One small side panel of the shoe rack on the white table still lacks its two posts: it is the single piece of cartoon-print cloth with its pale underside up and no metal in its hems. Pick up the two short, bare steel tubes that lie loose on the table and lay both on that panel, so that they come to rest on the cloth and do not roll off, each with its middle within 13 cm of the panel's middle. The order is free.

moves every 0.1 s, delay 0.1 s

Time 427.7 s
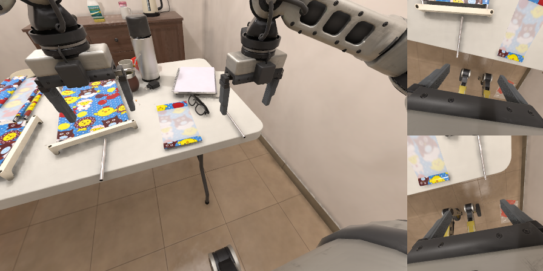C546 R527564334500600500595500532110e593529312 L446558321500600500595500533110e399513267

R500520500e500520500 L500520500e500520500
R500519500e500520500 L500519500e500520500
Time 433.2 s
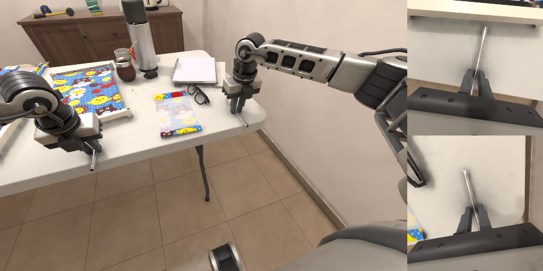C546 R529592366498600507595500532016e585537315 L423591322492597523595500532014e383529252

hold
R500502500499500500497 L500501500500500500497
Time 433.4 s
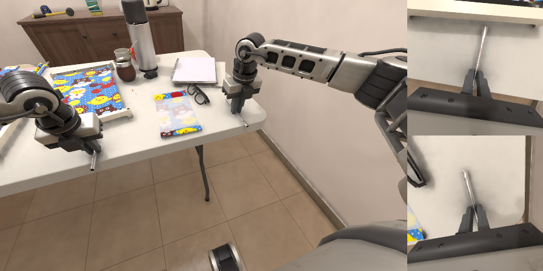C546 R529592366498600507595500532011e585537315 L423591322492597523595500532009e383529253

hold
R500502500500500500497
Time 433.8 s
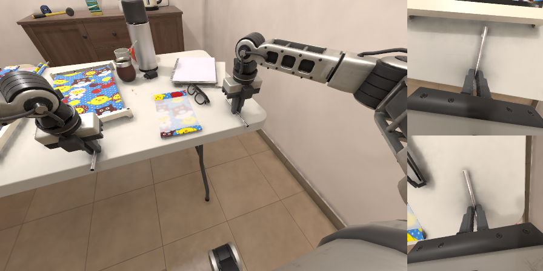C546 R529592366498600507595500532008e585537315 L423591322492597523595500532008e383529253

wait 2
R500499500
R500495500 L499500500
R499489500 L499499500
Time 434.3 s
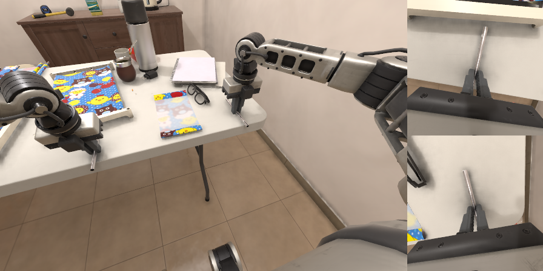C546 R529592366498600507595500532008e585537315 L423591322492597523595500532008e383529253

R498484499 L499498500
R496480499 L500496500
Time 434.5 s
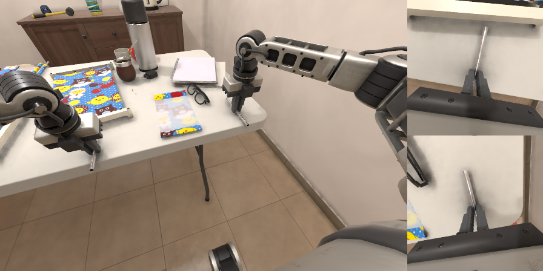C546 R529589366498600507595500532008e585536315 L423591321492597523595500532008e383529252

R493477499 L500495500
R486475498 L501494499
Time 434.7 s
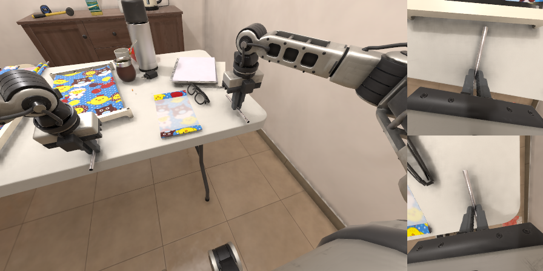C546 R528584366498600507595500532008e584534316 L423590321492597523595500532008e383528252

R479474498500501500500 L501494499
R472477497 L501493499
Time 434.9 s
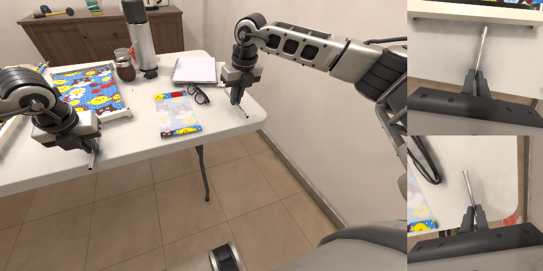C546 R526580366498600507595500532008e583533317 L423589321492597523595500532008e383528252

R466480498e474487509 L501492499
R461486499 L502491499e501494501
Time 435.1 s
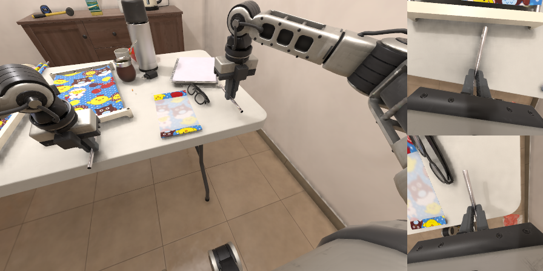C546 R520575365498600507595500531008e578531318 L423588321492597523595500532008e383527252

R457492501 L502492499e501491500
R456499503500501500500 L503492500e501494501
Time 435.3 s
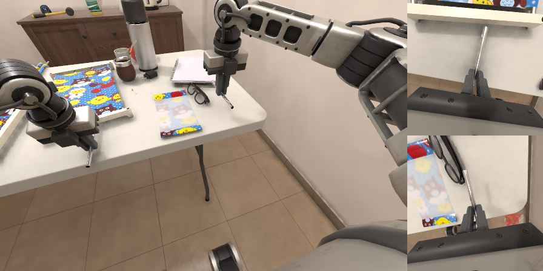C546 R509571365498600507595500531008e567527322 L423585321492597523595500532008e383525252

R457504504 L502493500
R459508505 L502492500
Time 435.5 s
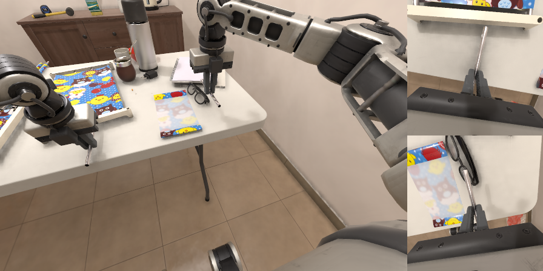C546 R500571366498600506595500530008e558527323 L424584321492597523595500532008e383524252

R463514505 L502492500
R468518505 L502492501
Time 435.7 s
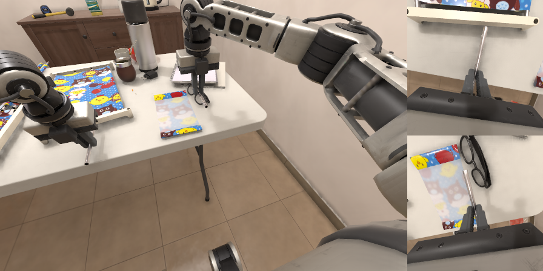C546 R493572366498600506595500531008e553527323 L423583320492597523595500532008e383524251

R473520505 L501493501
R479522505500501500500 L501495500
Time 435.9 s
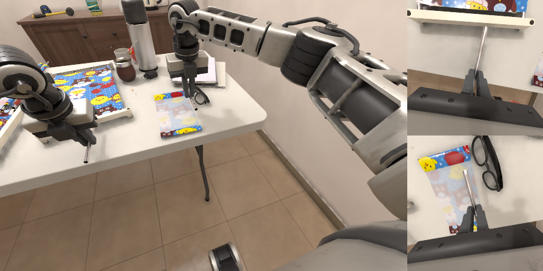C546 R486576367498600506595500531008e546529323 L424581320492597523595500532008e383523252

R485522504 L502495500
R492520502 L502496500
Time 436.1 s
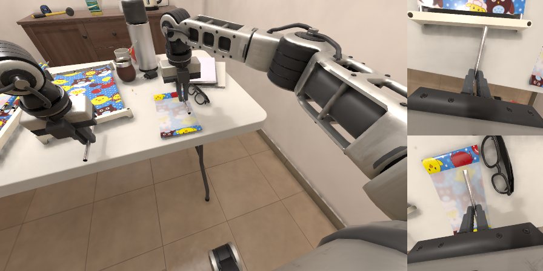C546 R481581368498600506595500530008e540531323 L424580320492597523595500532008e383523252

R496516501 L501497501
R498512499 L501498500
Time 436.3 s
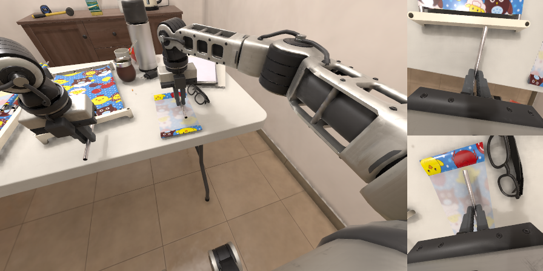C546 R479586369498600506595500530008e537533322 L425579320492597523595500532008e383523252

R499507499
hold
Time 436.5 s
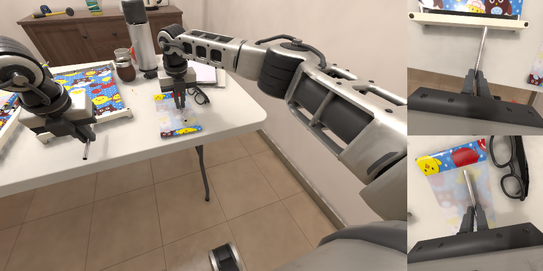C546 R478588369498600506595500530008e537534322 L425578320492597523595500532008e383522252

hold
hold
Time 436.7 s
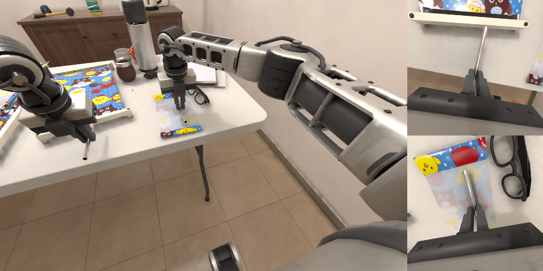C546 R478589369498600506595500530008e537534322 L425578320492597523595500532008e383522252

R500501500
R500502500
R500503500
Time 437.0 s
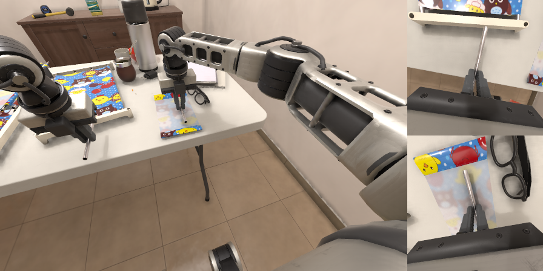C546 R478589369498600506595500530008e537534322 L425578320492597523595500532008e383522252

R500503499
R500503499
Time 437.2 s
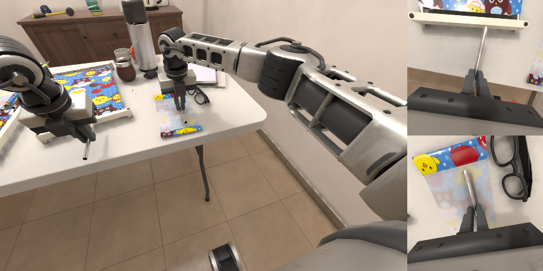C546 R478590369498600506595500530008e537535322 L425578320492597523595500532008e383522252

R500503500
hold
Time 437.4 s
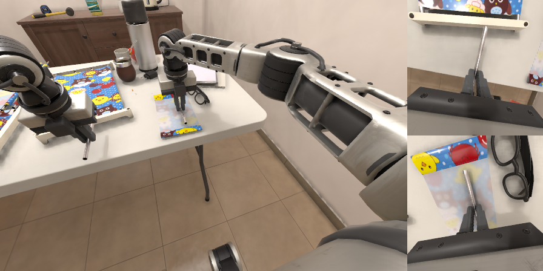C546 R478590368498600506595500530008e537535322 L425578320492597523595500532008e383522252

R500501500
hold
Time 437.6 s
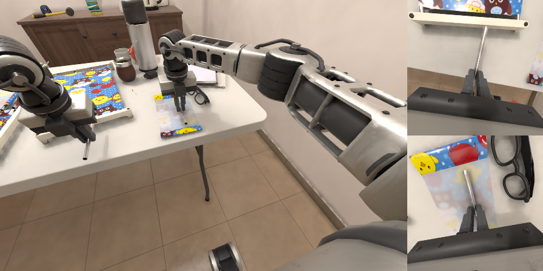C546 R478591368498600506595500530008e537535322 L425578320492597523595500532008e383522252

R500501500
hold
hold
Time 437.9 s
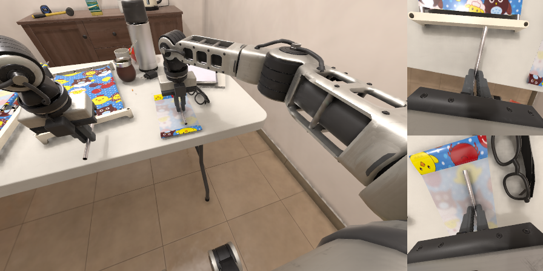C546 R478591368498600506595500530008e537535322 L425578320492597523595500532008e383522252

R500500500501500500500
R500501500
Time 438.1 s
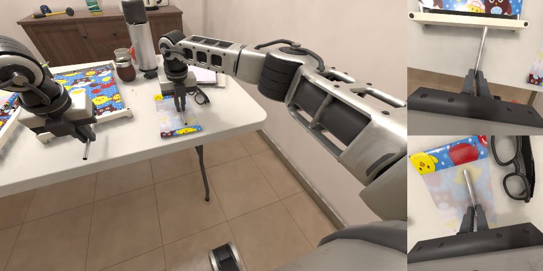C546 R478591368498600506595500530008e537535322 L425578320492597523595500532008e383522252

R500501500
hold
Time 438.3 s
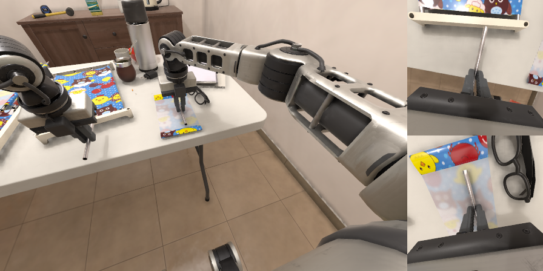C546 R478591368498600507595500530008e538536322 L425578320492597523595500532008e383522252

hold
R500500500500500500513
hold
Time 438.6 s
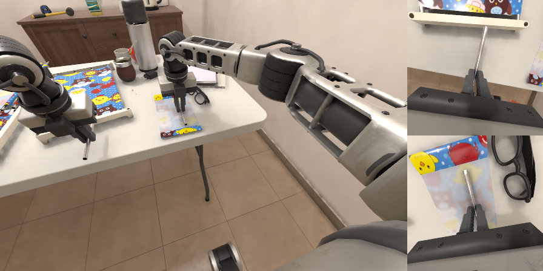C546 R478591368498600507595500530008e538536322 L425578320492597523595500532008e383522252

hold
hold
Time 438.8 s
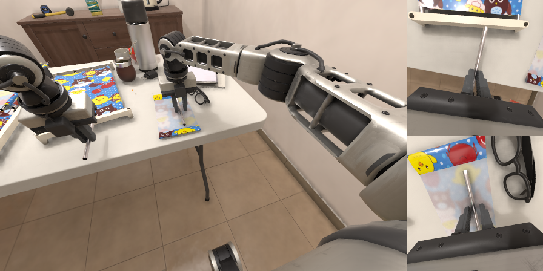C546 R478591368498600507595500530021e538536322 L425578320492597523595500532008e383522252

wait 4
R500497500
R500494500
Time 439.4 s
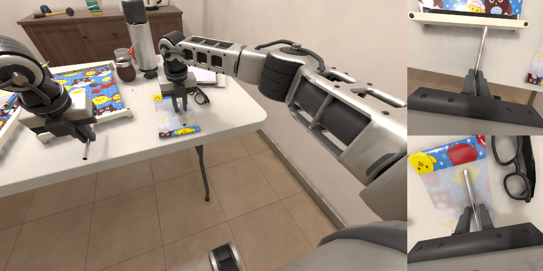C546 R478591368498600507595500530021e538536322 L425578320492597523595500532008e383522252

R500489500
R501484500
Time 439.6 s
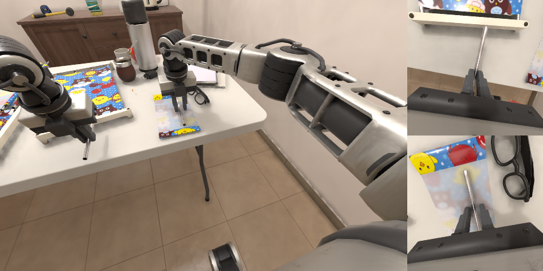C546 R478589368498600507595500530021e538534322 L425578320492597523595500532008e383522252

R503478499
R506473498
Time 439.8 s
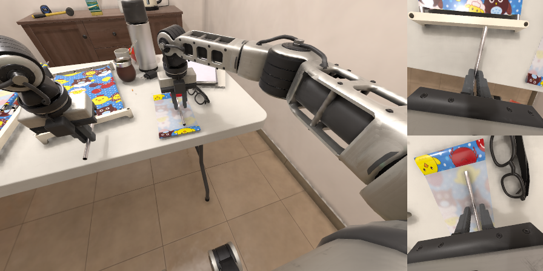C546 R479586368498600507595500530021e539532322 L425578320492597523595500532008e383522252

R513472498 L502499501
R521474498500499500500 L505497503
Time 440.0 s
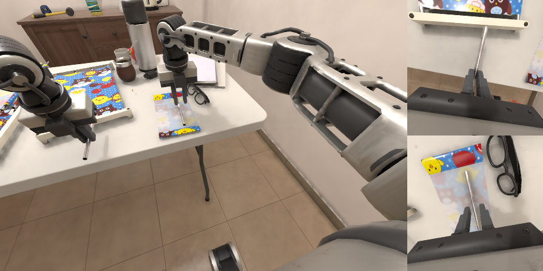C546 R480581368498600507595500530021e540531323 L425578320492597523595500532008e383522252

R530479496 L510495506
R536483495 L515494508
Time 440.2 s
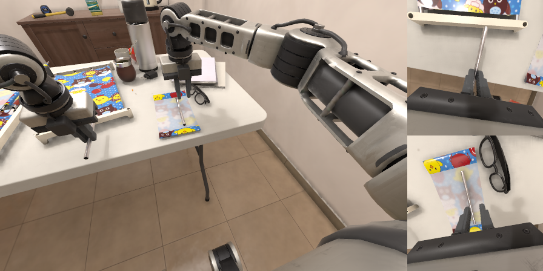C546 R485574367498600508595500531021e548527323 L426577321492597523595500532008e385522254

R540488494 L520494511
R541492494499499500500 L523493514
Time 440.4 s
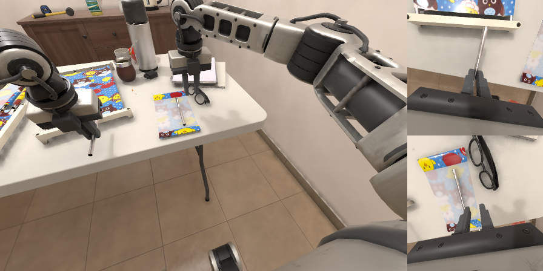C546 R493571366498600508595500531021e557527323 L430576323492597523595500532008e387521257

R542496494 L526493518500501500500
R541500494 L527493522
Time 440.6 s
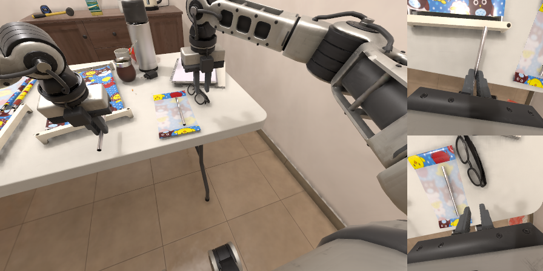C546 R500570365498600507595500531021e561527323 L434575325492597523595500532008e389521260

R539502495 L530494526
R536502495 L531494529500501500500
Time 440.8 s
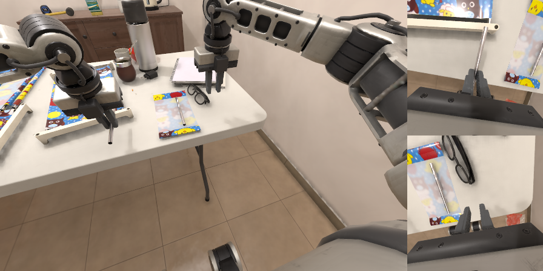C546 R511570364498600507595500532021e573527320 L441573331492597523595500531008e397520268

R533503495 L532497531
R529504496499499500500 L532500532
